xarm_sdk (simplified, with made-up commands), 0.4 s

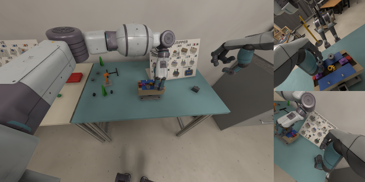R 614 -299 299, 0 0 -100, 90 43 0, 13, tips 24 34 133, 26 82 135, 9 54 93. L 617 -39 132, -2 0 -100, 98 20 -2, 21, tips 22 -36 153, 34 -78 154, 9 -77 154. Base. Head 11 51. Camera 203 13 560, 62 12 -77, 18 -98 0
right.set_servo_cartesian([614.4, -298.8, 299.3, 179.9, 0.2, 115.5])
right.set_gripper_position(96)
right.move_thumb(24.2, 34.2, 132.8)
right.move_index(25.7, 81.7, 135.1)
right.move_middle(8.9, 54.4, 92.7)
left.set_servo_cartesian([617.4, -38.8, 132.0, -178.9, -0.4, 101.6])
left.set_gripper_position(153)
left.move_thumb(22.3, -35.7, 153.0)
left.move_index(34.0, -77.6, 154.1)
left.move_middle(8.7, -77.3, 154.3)
base.move(0.0, 0.0, 0.0)
head.move(10.6, 50.7)

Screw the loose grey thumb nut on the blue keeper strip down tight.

right.set_servo_cartesian([614.1, -297.5, 299.8, 179.9, 0.3, 115.5])
right.set_gripper_position(100)
right.move_thumb(24.3, 34.2, 132.8)
right.move_index(25.2, 82.4, 135.5)
right.move_middle(8.9, 54.4, 92.8)
left.set_servo_cartesian([616.5, -36.0, 134.0, -179.0, -0.2, 151.9])
left.set_gripper_position(183)
left.move_thumb(22.2, -34.2, 153.0)
left.move_index(34.0, -80.2, 154.0)
left.move_middle(8.7, -81.6, 154.3)
